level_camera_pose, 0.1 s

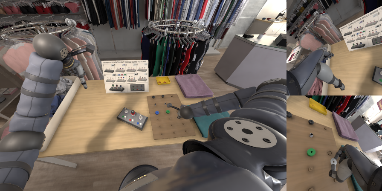R 277 637 383, 1 100 2, 50 -2 87, 10, tips 18 30 106, 17 64 108, 6 44 65, -10 42 58, -22 41 53. L -305 308 391, 0 100 0, 47 0 -88, 96, tips 15 12 123, 21 -106 124, 4 -106 125, -13 -107 122, -28 -104 102. Base. Camera 686, 0 74 67, 100 0 0
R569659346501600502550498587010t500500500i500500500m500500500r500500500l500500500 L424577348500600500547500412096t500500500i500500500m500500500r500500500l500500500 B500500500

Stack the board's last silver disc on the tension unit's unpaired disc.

R560658348501600502541498591000t500503498i501496498
